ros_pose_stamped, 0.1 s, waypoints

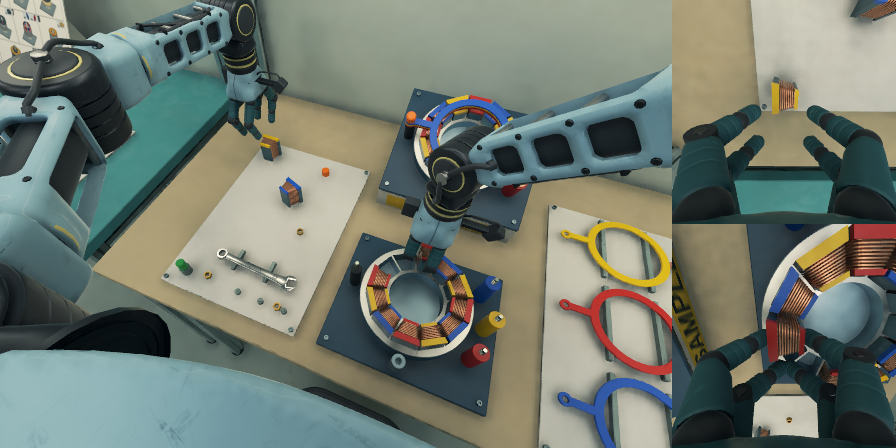R 423 -10 958, 0 2 -100, -100 1 0, 26, tips 19 -19 130, 19 23 131, -19 6 130, -19 -3 130. L 592 411 978, 0 0 -100, -100 1 0, 44, tips 18 30 131, 19 -30 131, -19 -29 131, -19 29 131. Base. Camera 121 29 1445, 51 21 -83, 38 -93 0
right_pose: {position: {x: 0.4232, y: -0.0102, z: 0.9578}, orientation: {x: -0.705, y: 0.709, z: 0.006, w: 0.009}}
right_gripper: {position: 0.0260}
right_thumb: {thumb_x: 0.0186, thumb_y: -0.0192, thumb_z: 0.1303}
right_index: {index_x: 0.0186, index_y: 0.0230, index_z: 0.1310}
right_middle: {middle_x: -0.0186, middle_y: 0.0061, middle_z: 0.1301}
right_ring: {ring_x: -0.0186, ring_y: -0.0033, ring_z: 0.1304}
left_pose: {position: {x: 0.5921, y: 0.4113, z: 0.9780}, orientation: {x: 0.704, y: -0.710, z: 0.002, w: 0.001}}
left_gripper: {position: 0.0439}
left_thumb: {thumb_x: 0.0183, thumb_y: 0.0299, thumb_z: 0.1307}
left_index: {index_x: 0.0186, index_y: -0.0302, index_z: 0.1310}
left_middle: {middle_x: -0.0186, middle_y: -0.0295, middle_z: 0.1314}
left_ring: {ring_x: -0.0186, ring_y: 0.0294, ring_z: 0.1311}
base: {forward: 0.0000, left: 0.0000, turn_left: 0.000}

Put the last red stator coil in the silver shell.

right_pose: {position: {x: 0.4227, y: -0.0104, z: 0.9507}, orientation: {x: -0.705, y: 0.709, z: 0.006, w: 0.009}}
right_gripper: {position: 0.0112}
right_thumb: {thumb_x: 0.0185, thumb_y: 0.0041, thumb_z: 0.1202}
right_index: {index_x: 0.0186, index_y: -0.0178, index_z: 0.1071}
right_middle: {middle_x: -0.0186, middle_y: -0.0270, middle_z: 0.1048}
right_ring: {ring_x: -0.0186, ring_y: 0.0306, ring_z: 0.1031}
left_pose: {position: {x: 0.5921, y: 0.4108, z: 0.9784}, orientation: {x: 0.704, y: -0.710, z: 0.005, w: 0.005}}
left_gripper: {position: 0.0435}
left_thumb: {thumb_x: 0.0183, thumb_y: 0.0297, thumb_z: 0.1307}
left_index: {index_x: 0.0186, index_y: -0.0305, index_z: 0.1309}
left_middle: {middle_x: -0.0186, middle_y: -0.0295, middle_z: 0.1313}
left_ring: {ring_x: -0.0186, ring_y: 0.0291, ring_z: 0.1311}
base: {forward: 0.0003, left: 0.0003, turn_left: 0.001}
